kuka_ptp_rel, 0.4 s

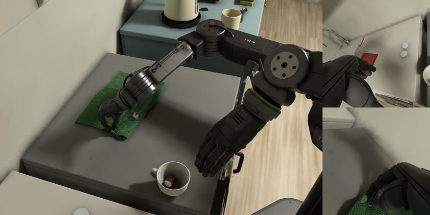R joints 91 69 -97 91 53 -66 68, 581 -456 874, 4 -3 -100, 81 -58 5, 0, tips 12 32 105, 21 43 105, 5 44 105, -8 36 47, -18 35 43. L joints 147 5 -115 93 -69 68 -101, 469 -65 1119, 0 0 -100, -100 0 0, 81, tips 13 10 103, 18 -89 104, 3 -90 105, -11 -90 102, -24 -88 86. Torso joints 618. Camera 733 207 1586, -32 -65 -69, -89 45 0

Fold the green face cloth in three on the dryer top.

R: PTP_REL {A1 -0.10, A2 -0.32, A3 0.12, A4 -1.16, A5 0.31, A6 0.48, A7 -0.74}
R: GRIP(6.6)
R: SET_thumb({thumb_x -1.5, thumb_y -24.6, thumb_z 5.7})
R: SET_index({index_x 2.0, index_y 15.8, index_z 2.8})
R: SET_middle({middle_x 1.1, middle_y 17.8, middle_z 2.9})
R: SET_ring({ring_x 0.5, ring_y -0.5, ring_z 4.5})
R: SET_little({little_x 0.0, little_y -1.0, little_z 4.0})
